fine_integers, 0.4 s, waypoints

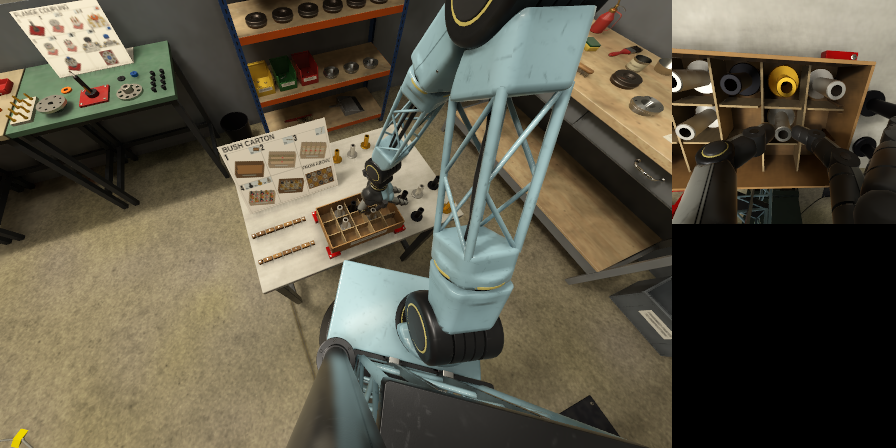R 473 164 76, 3 -5 -100, 57 -82 6, 20, tips 0 -24 176, 30 128 154, 0 19 178, -30 126 156. Base. Head 13 65. Camera 0 217 887, 42 9 -90, 22 -98 0
47280,16438,7641,29474,9150,264,1988,0,-2388,17576,3034,12773,15409,0,1930,17789,-3034,12598,15578,0,0,0,2214,11305

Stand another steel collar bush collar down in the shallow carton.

47396,16348,7622,29475,9144,262,2564,0,-2761,17580,3034,12870,15402,0,2380,17797,-3034,12708,15467,18,2,0,2207,11304
